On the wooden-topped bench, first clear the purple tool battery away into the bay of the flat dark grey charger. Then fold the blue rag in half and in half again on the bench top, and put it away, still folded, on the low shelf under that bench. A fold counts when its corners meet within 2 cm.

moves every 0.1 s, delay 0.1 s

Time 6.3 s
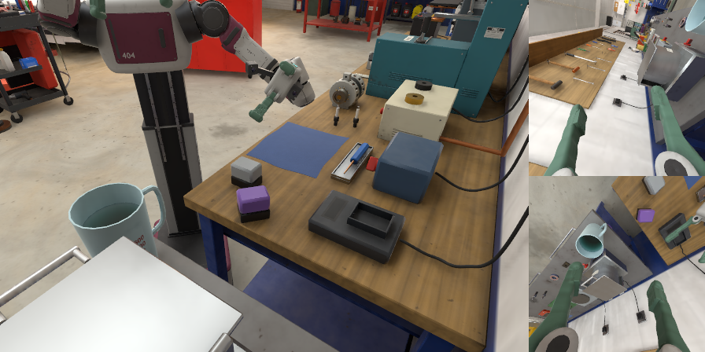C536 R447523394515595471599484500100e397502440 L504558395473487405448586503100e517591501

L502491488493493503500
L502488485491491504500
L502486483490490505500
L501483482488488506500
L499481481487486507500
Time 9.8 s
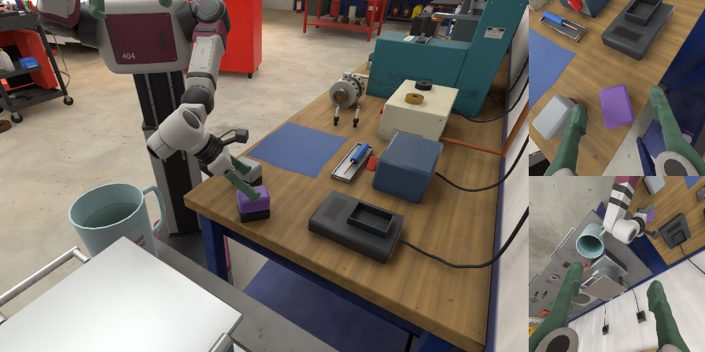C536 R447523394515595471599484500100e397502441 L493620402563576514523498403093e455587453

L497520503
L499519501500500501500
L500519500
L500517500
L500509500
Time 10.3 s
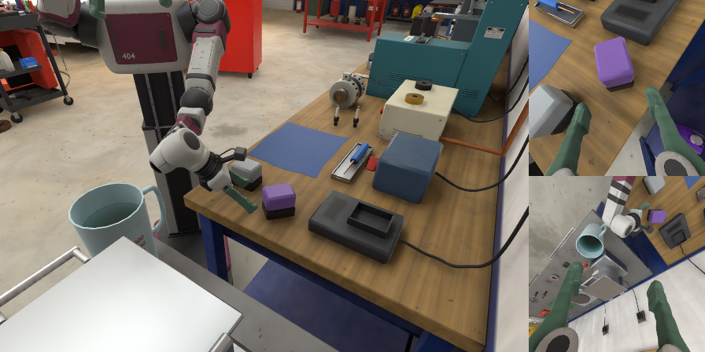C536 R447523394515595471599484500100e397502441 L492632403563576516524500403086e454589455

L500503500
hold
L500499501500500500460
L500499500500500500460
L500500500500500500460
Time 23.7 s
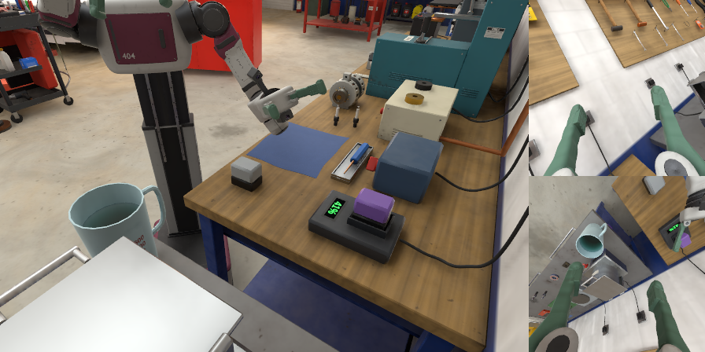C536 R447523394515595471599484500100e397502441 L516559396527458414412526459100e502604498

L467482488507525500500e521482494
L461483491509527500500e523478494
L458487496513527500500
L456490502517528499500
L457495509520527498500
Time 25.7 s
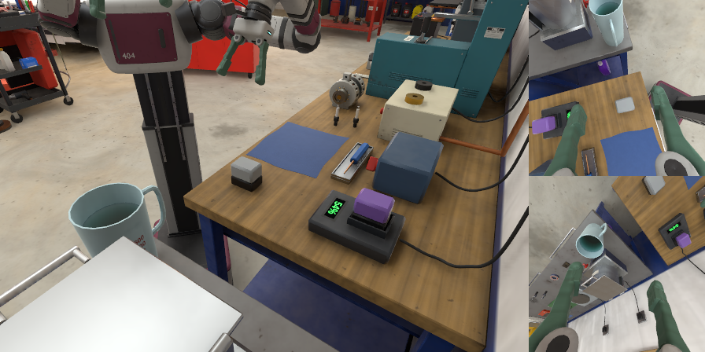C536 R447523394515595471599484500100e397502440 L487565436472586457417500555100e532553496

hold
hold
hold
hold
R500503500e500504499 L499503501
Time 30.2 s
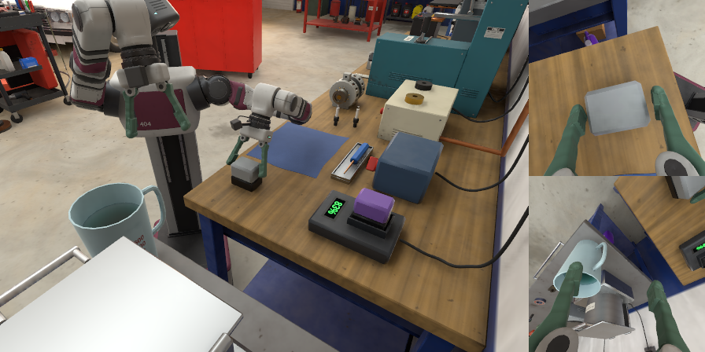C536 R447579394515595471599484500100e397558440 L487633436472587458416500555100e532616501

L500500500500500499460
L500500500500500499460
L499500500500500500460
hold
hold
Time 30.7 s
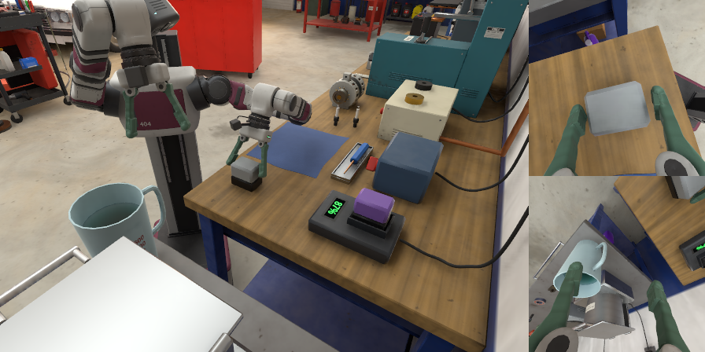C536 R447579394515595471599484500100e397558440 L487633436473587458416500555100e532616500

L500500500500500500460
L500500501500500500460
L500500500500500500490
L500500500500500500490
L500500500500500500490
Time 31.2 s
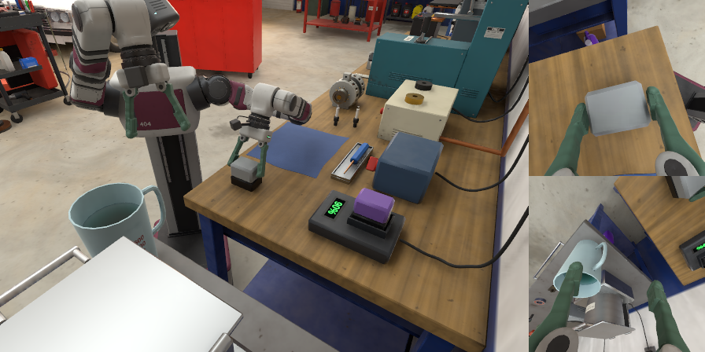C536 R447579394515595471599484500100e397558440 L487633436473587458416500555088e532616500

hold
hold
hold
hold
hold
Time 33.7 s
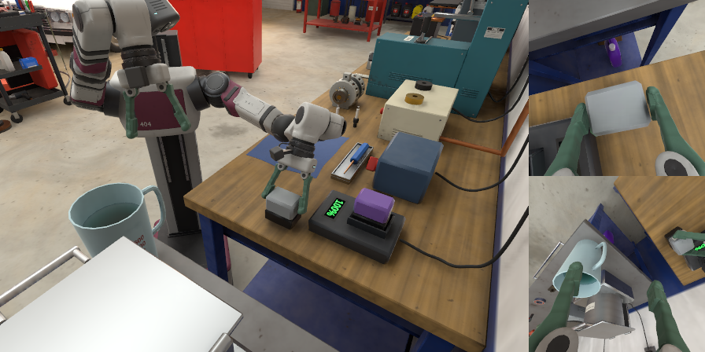C536 R447579393515595471599484500100e397558440 L513630394472587459417499555087e517613466

L505507494
L503504497
hold
hold
hold
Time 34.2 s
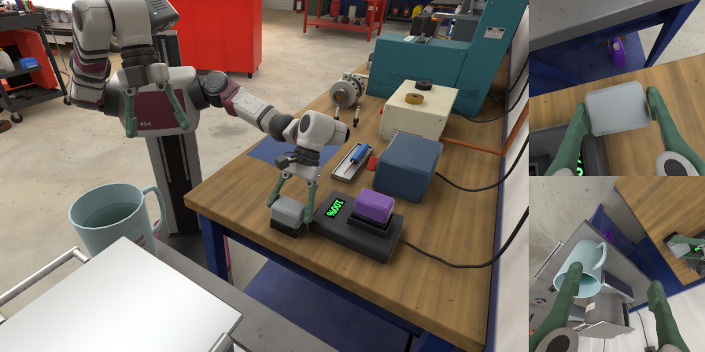C536 R447579394515595471599484500100e397558440 L516633391473587458416500555087e516612464

L500502500500500500512
hold
hold
hold
hold
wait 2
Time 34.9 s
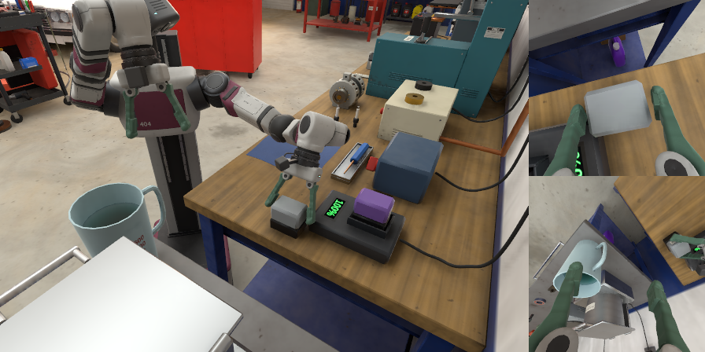C536 R447579394515595472599484500100e397558440 L516634391473587458416500555099e516613465

hold
L502491503
L505477508
L513472518501498499500
L524478532503496497500
L533489543504494495500
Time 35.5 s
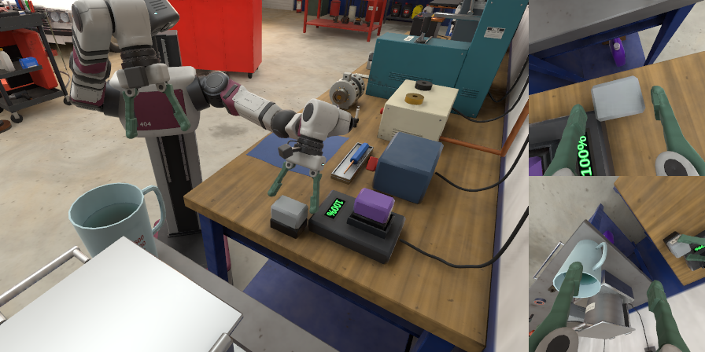C536 R447579394515595472599484500100e397558440 L519626395474587458416501554099e518609466

L536500548505492494500
L533507552507493492480
L528508556510494491500
L520507559512495490500
L513508561514497490500
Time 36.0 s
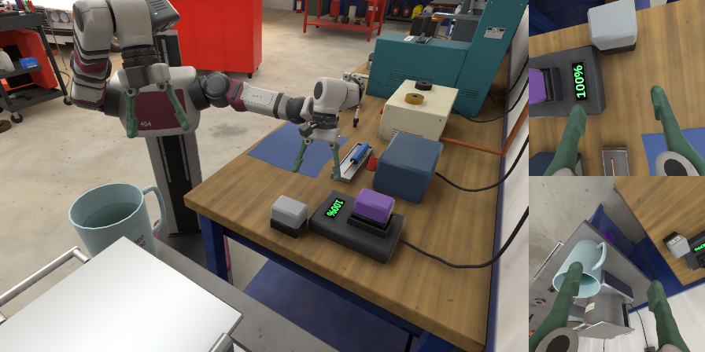C536 R447579394515595472599484500100e397558441 L537625422492594466410507543099e530607488

L507509563517498490500
L501509564520499490500
L495509564522501490500
L488509563524502491500
L483509562526502493500
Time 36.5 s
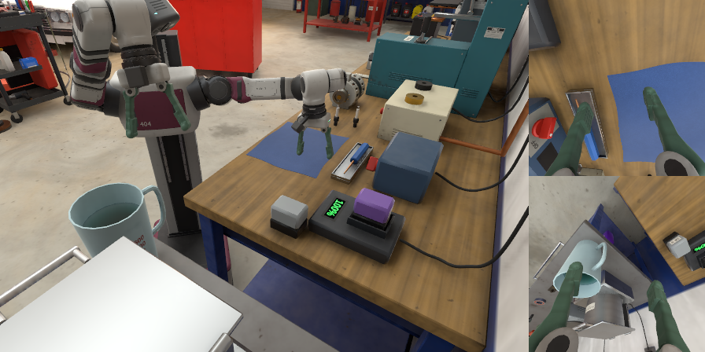C536 R447579394515595472599484500100e397558440 L540630456513599497411513544079e534596513

L480508560528503494500
L482509552524503496500
L486513539518502498500e492471507
L491517524510501500500e493478501
L496520510503500502500e496489500
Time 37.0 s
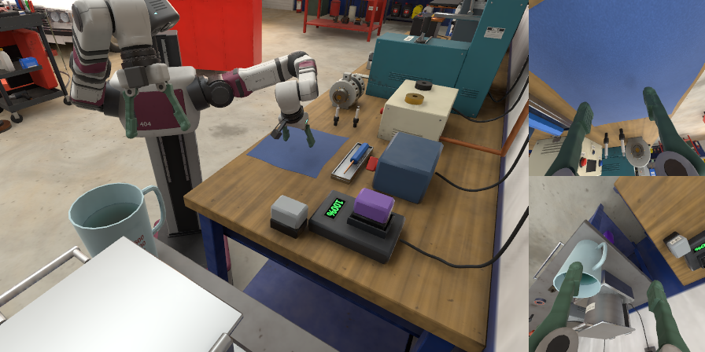C536 R447579394515595471599484500100e397558441 L530637486526588539415502552079e530578521

L499518503499500502500e498497499
L500512500e498498499
L500506500e497496498
L499502500
hold
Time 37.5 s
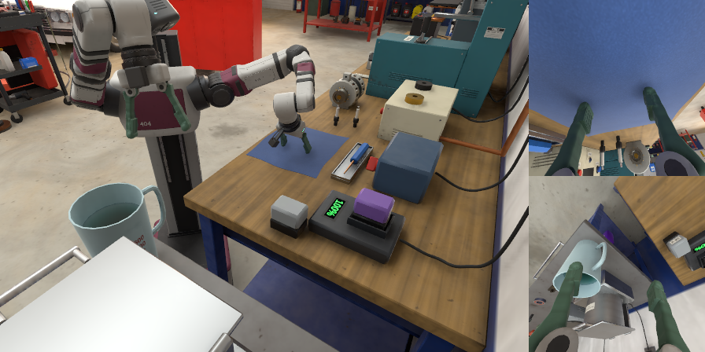C536 R447579394515595472599484500100e397559440 L530643488525588540415500552079e529576521

hold
hold
L498502497498500501500
L494503492496501503500
L491504489494501504500
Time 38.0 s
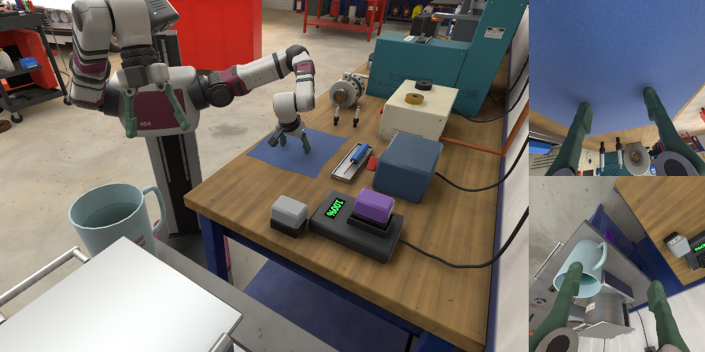C536 R447579394515595471599484500100e397559440 L529643487523590538415500552080e529577521

L490505488493501504500
L489506487493502504500
L489507486493502505500
L488507484492501505500
L487507483492501505500
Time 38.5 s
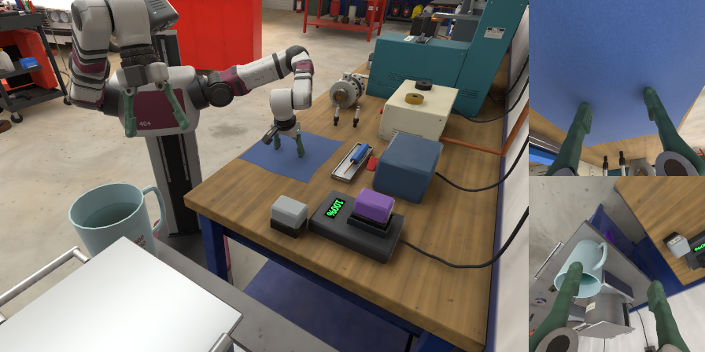C536 R446579394515595471599484500100e397559440 L522644480516596524416500555080e529576521

L486507481491502506500
L485507480490502506500
L484506479490502507500
L484506478491502507500
L482505477491503507500
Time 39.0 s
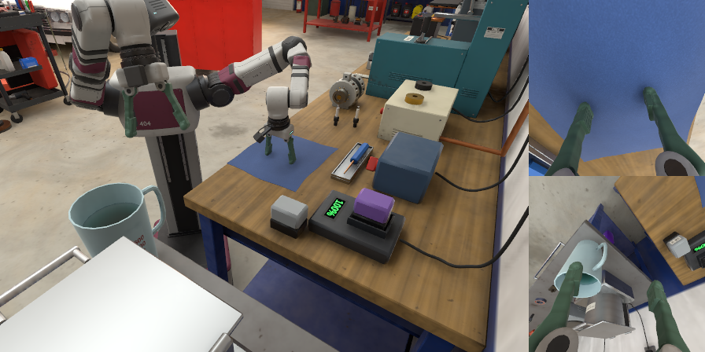C536 R447579394515595471599484500100e397559440 L513644469506600508418500558080e525566517

L480504476490503507500
L479503475490502507500
L479501475491502507500
L479500475491503507500
L479499475490503508500
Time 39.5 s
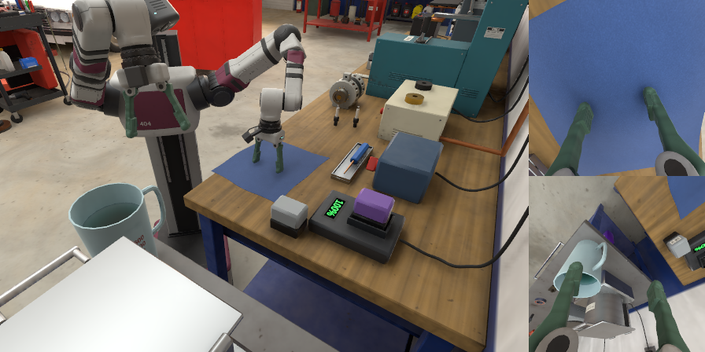C536 R447579394515595471599484500100e397559440 L502644456494599492421500562080e518557509

L480498476489502509500
L481496478489502509500
L483495480489502508500
L485496483489502508500
L487497486490502509500
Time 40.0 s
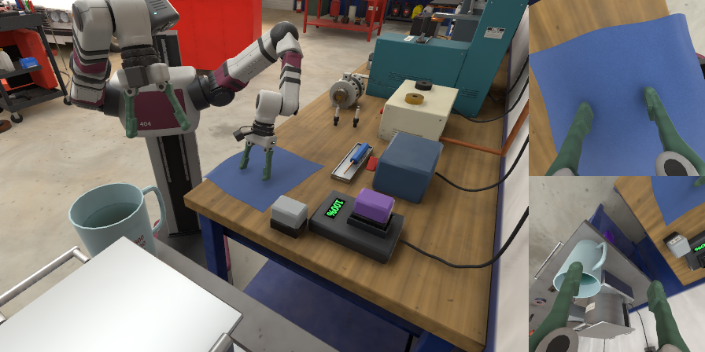C536 R447579394515595471599484500100e397558440 L493643446480595476424500565079e517556507

L490497488491501508500
L491497489491501507500
L491497491492501507500
L493497492492500507500
L494499492492500507500
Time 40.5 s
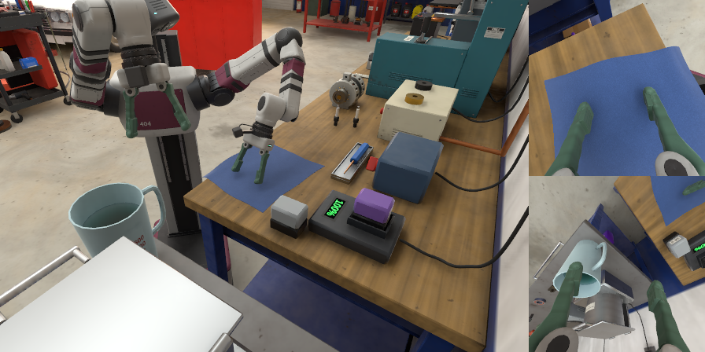C536 R447579394515595471599484500100e397558440 L487641439465585460425500566079e521562510

L494500494493500506500
L495500495494500505500
L495500495494501505500
L496501496494501505500
L498500497496500504500
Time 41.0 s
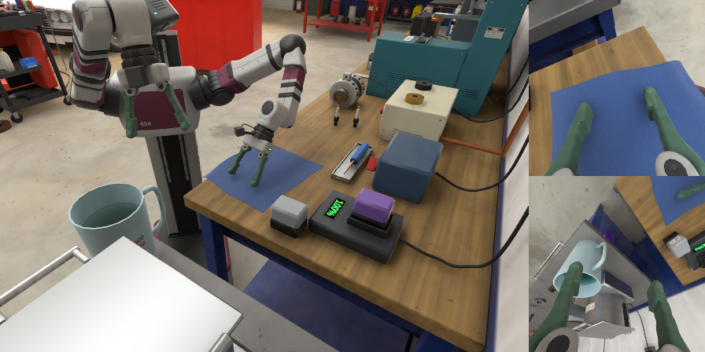C536 R447579394515595471599484500100e397559440 L484641436456576451426500567079e524567512

hold
L499499500499500500500
hold
L500500500
hold
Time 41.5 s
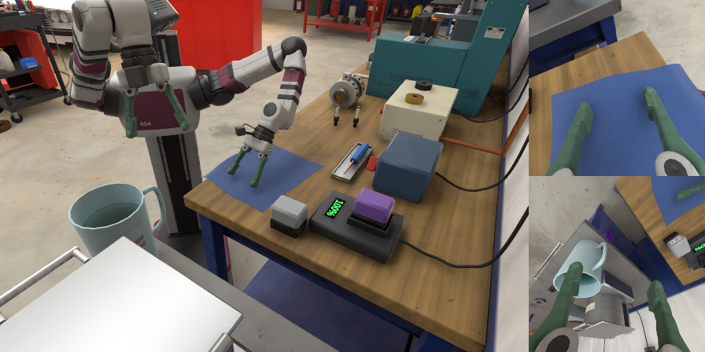C536 R447579394515595471599484500100e397559440 L484641436455574450426500567079e525567512

hold
L503495505504500497500
L507492510510500492500
L513494515513499489500
L517495518515499487500
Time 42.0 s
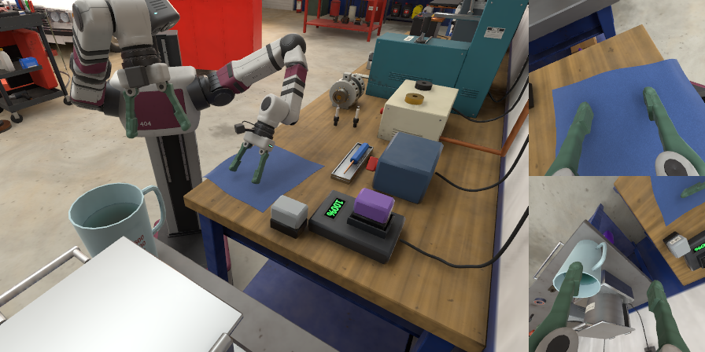C536 R447579394515595471599484500100e397559440 L487638439463583459425500566079e523565513

L521497521516499486500
L523500523516500487500
L522502523515500488500
L521503521513500488500
L515508516510500491500
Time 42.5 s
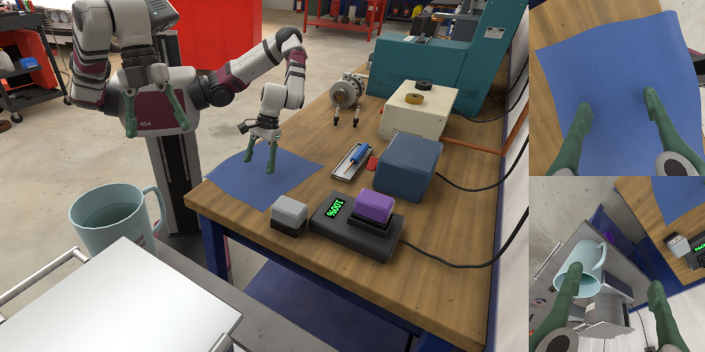C536 R447579394515595472599484500100e397559440 L498638450483597481425500566079e521560513

L509513511506500495500
L505513507503500497500
L501510502
L496505496498500502500
L490501491496501504500
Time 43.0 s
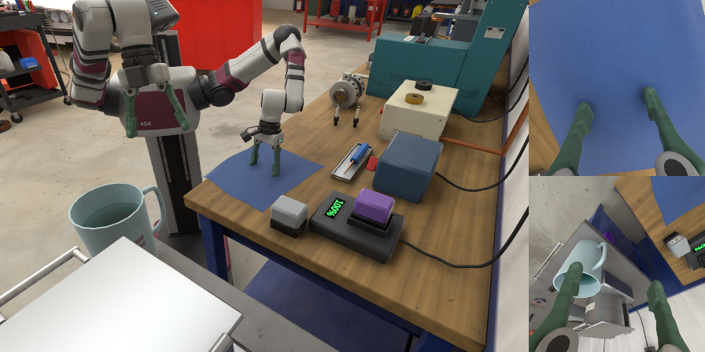C536 R447579394515595471599484500100e397559440 L501644453489598487425500566080e519559510

L488501488495501505500
L489501487494500505500
L489501487494500505500
L488501488494501505500
L488501488494501505500
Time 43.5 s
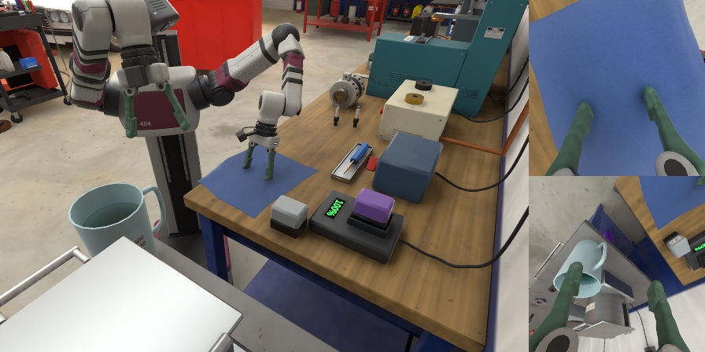C536 R447579394515595471599484500100e397559440 L494644447480595477425500566080e518558507

L488501487494501506500
L488501487494501506500
L488501488494501505500
L488501488494501505500
L490501489495501505500
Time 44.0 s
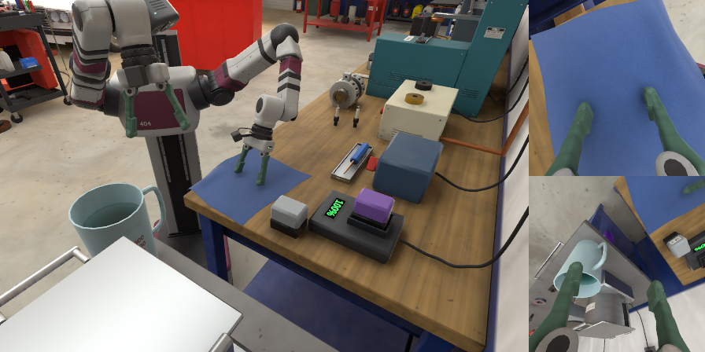C536 R447579394515595471599484500100e397559440 L488643440471590468426500568080e517557504

L495501494497500503500
hold
hold
R507515501503504499460 L501495503
R513531502506509497500 L503489508501501500490
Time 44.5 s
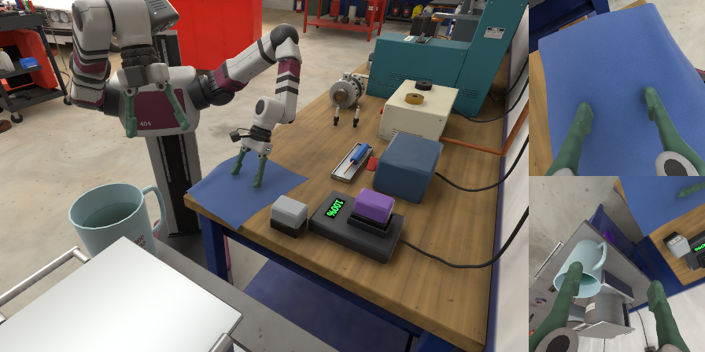C536 R447580394515595472599484499100e397559440 L487643439469589466427500568079e517557503

R517541504509512496500 L507489512503502498480
R518544506511514495500 L510490516506502496500
R518545510511514494500 L512492520509503494500
R517545513512514494500 L514493523511503492500
R516544516513515495500 L519494525513501489500
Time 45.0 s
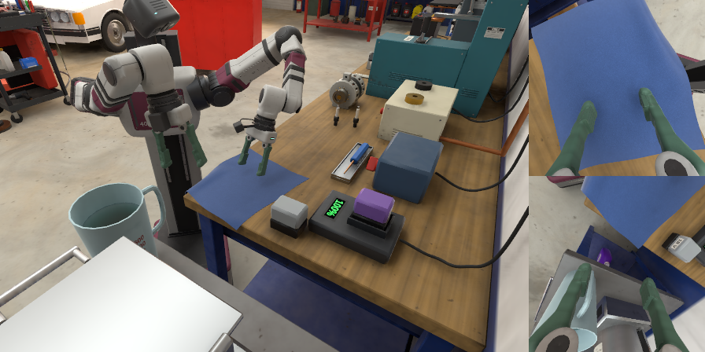C536 R457604398518597486593478471073e401577434 L492638447474593476429498571063e520560512

R515542519513515495500 L525494524513500487500
R515541523514516495500 L524494522512499488500
R515539525515516496500 L522494519510498489500
R512533523514514496500 L519494516508499490500
R509525519511511497500 L515495512507499492500
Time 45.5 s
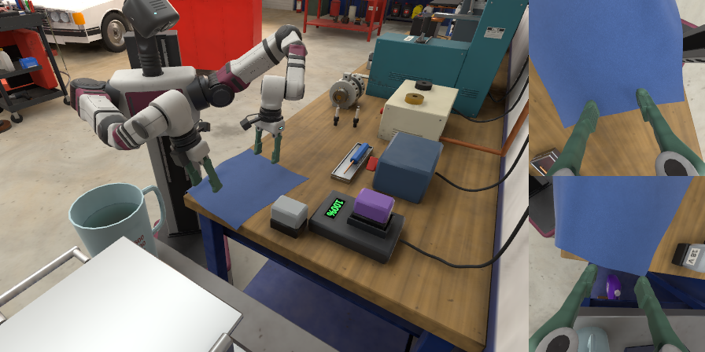C536 R466628411526596507576484437060e405602433 L505634459496600496428500569059e521560516

R504513511506506498500 L508497507
L503499503502499498500
R500500501
hold
R499502500501500501500 L499502500
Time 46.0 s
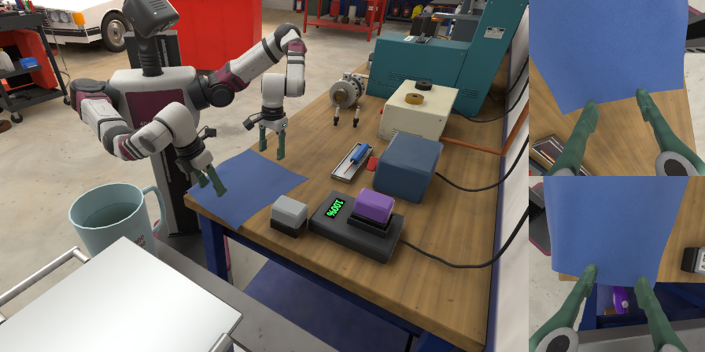C536 R467631414529595510572486432060e405607434 L507634461500600500427500568059e520559516

R496513503503500505500 L497512498
R493524506505500509500 L496521497
R493525505505500508500 L498520497
R496519503503500506500 L499515498
R498512503 L499510500
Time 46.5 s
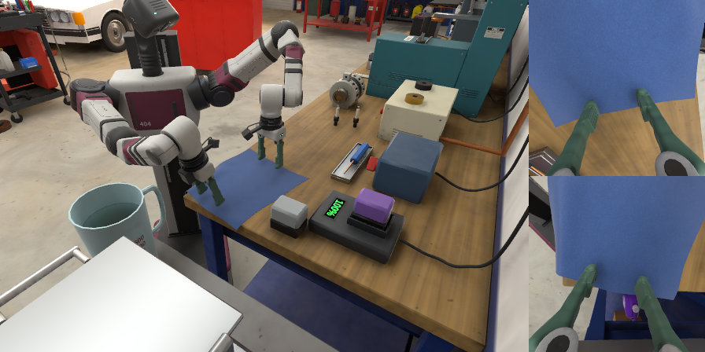C536 R465641416518597517573498432060e406608435 L506642460500600501427500568059e517556510

R499507502 L500506501
R500503500 L500503501
hold
hold
R500502499 L500501499
R500502499500500500490 L500502499500500501490
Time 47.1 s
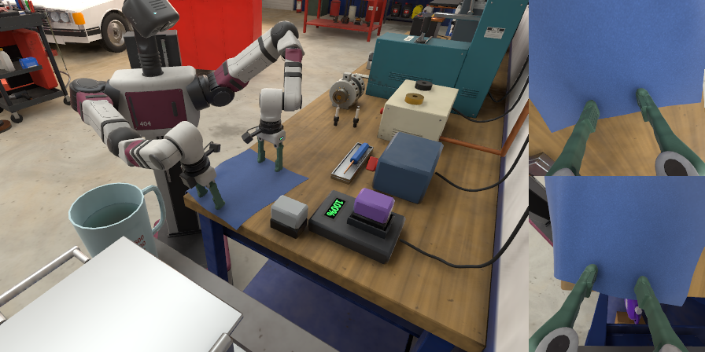C536 R464643416516597517573500432060e406609435 L506644460500600500427500568059e517556509

L501502499
R502502498500500500490 L502502498500500500490
L502502498
R502502497500500500490 L502502498
R503502497500500500490 L502502498500500500490
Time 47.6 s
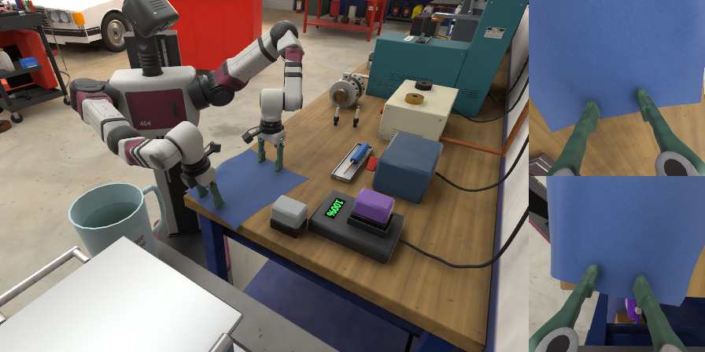C536 R465643416516597517573500432048e407607435 L506644460500600500427500568052e517556508

R503502498500500500490 L503502498500500500490
R502502498500500500490 L503502498500500500490
R502502497500500500490 L503502498500500500490
R502502497500500500490 L502502498500500500490
R502502498500500500490 L502502498500500500490
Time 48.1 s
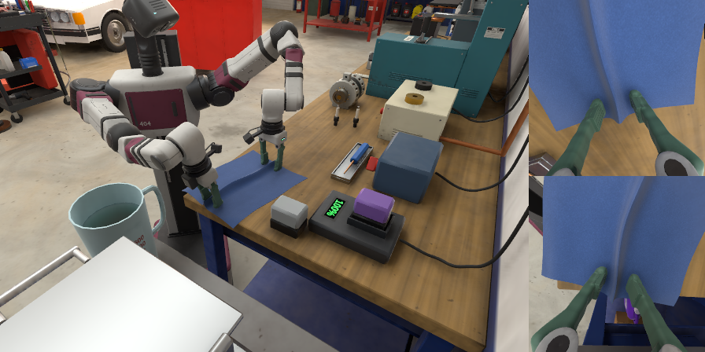C536 R466644415516597517573500432025e407605435 L507644459500600500427500568038e517556508

R502502498500501500490 L502503498500500500490
R502502498500501500490 L502503498500500500490
R502502498500500500493 L502502499500500500490
R501501499500500500495 L501502500500500500490
L501502500500500500492
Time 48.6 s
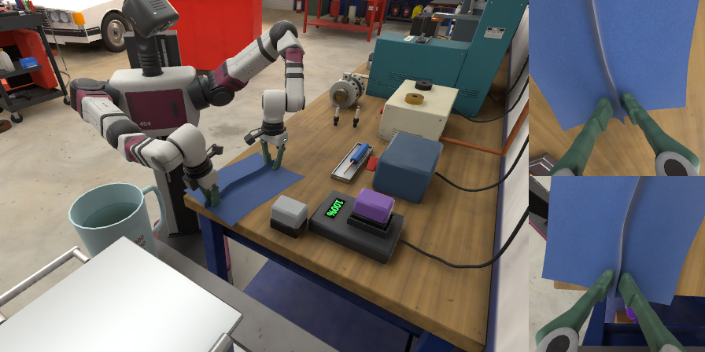C536 R466644414516597517573500432005e408603436 L508644458500600500427500568015e516556507

L500501500500501500494
hold
L500501500500500500495
hold
L500500500
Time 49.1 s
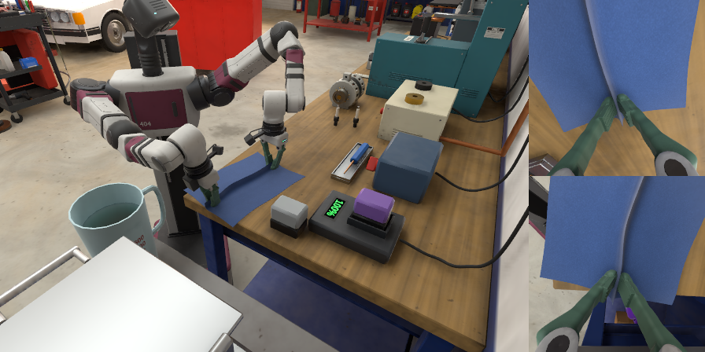C536 R466644414516597517573500431003e407604436 L508645458500600500427500569002e517556507

R501499500 L500499500
R501493500499499498500 L501492499
R501485499497499497500 L502484499
R502481498496500497500 L502480498499500499500
R503479497496500497500 L503479497499500498500
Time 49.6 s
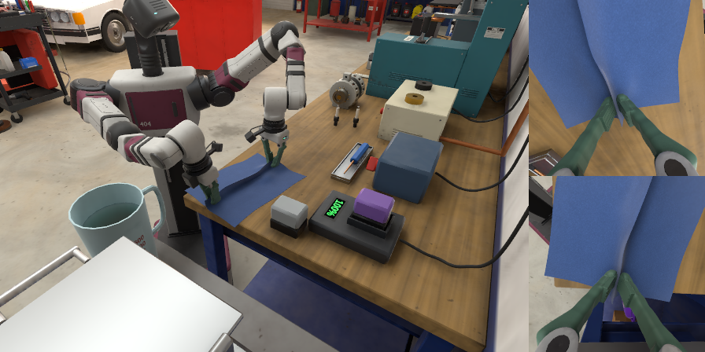C536 R467641414518597515573497432003e407604435 L508641458500600500427500569002e517556509

R505478496495500496500 L505478496500500498500
R506478494494500495500 L507477494500500498500
R509478491493500493500 L509477491498500498500
R512479489492500491500 L512478488497501498500
R516479485491500490500 L517479485497501497500
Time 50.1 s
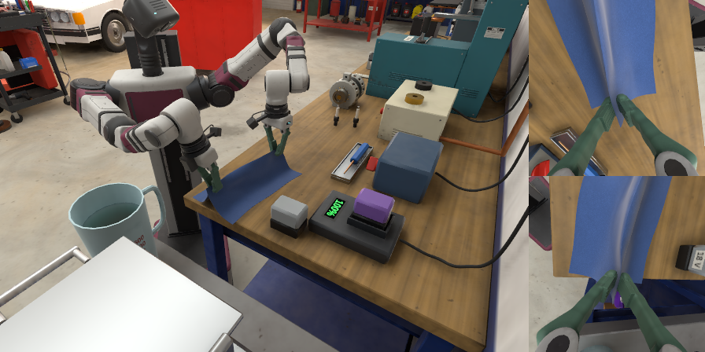C536 R470629411527596505572483433003e407600435 L512629455503600497427504568002e516554512

R519480482490500489500 L520480482496500497500
R521483480490501488500 L521483480496500497500
R521487480491501488500 L521486480496500497500
R519489482492501489500 L519489482495500497500
R517491484492501490500 L517491484494500497500
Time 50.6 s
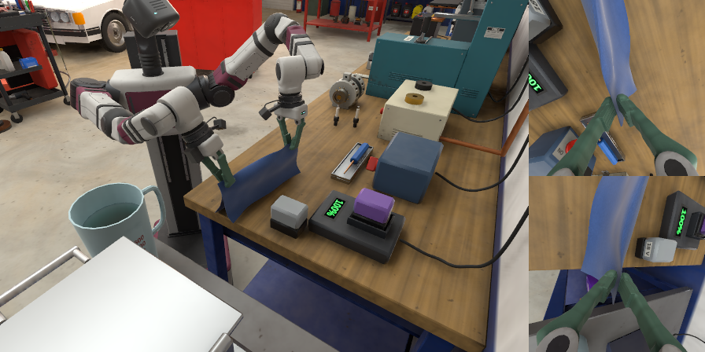C536 R481618400548587487565455439003e407594435 L523618444508599490428513568002e512551507

R515494486493500491500 L515494487494500497500
R513495488494500492500 L513495489495500497500
R511496489494500492500 L511496490496501498500
R509498491495500493500 L509497491497501498500
R505499494497500496500 L506499494498500499500
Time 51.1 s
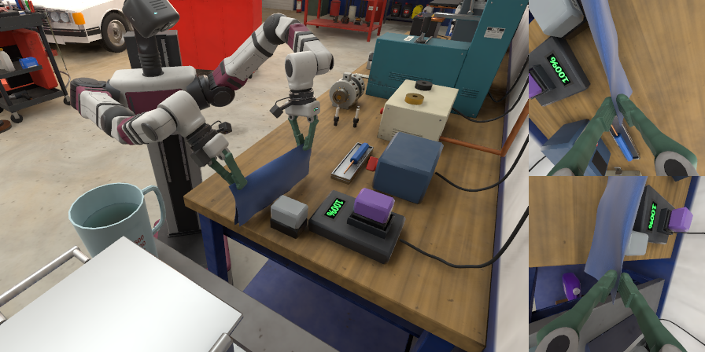C536 R489615394561576477556438445003e407595435 L531615437512597481429522567002e511551505

R502499498 L502500498
hold
hold
hold
hold
